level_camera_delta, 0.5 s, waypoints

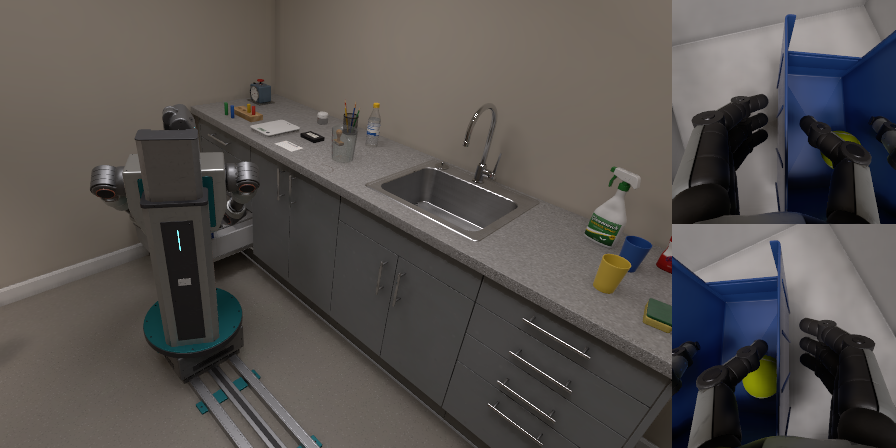R -645 1389 2202, -33 78 53, 90 9 43, 36, tips 0 -28 145, 23 26 147, 0 26 147, -23 26 147. L -782 1390 2145, -13 79 60, 94 -8 32, 36, tips 0 27 145, 23 -26 146, 0 -26 147, -23 -26 147. Base. Camera 1679, 4 51 86, 100 -8 0

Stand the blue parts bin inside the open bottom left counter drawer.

R516343475500500500499t500500500i500500500m500500500r500500500 L498343471500500500501t500501500i500500500m500500500r500500500
